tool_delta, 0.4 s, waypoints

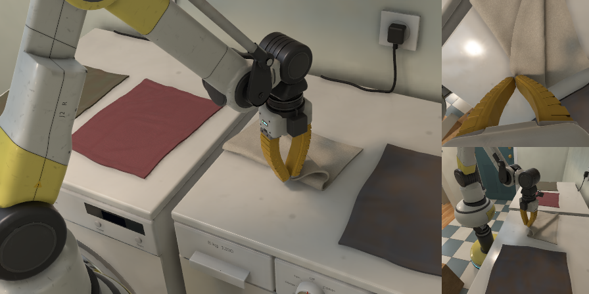R 60 806 922, 0 100 -1, 87 0 49, 0. Camera 830, -5 62 78, 100 8 0

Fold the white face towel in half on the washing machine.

R498546447500500501500
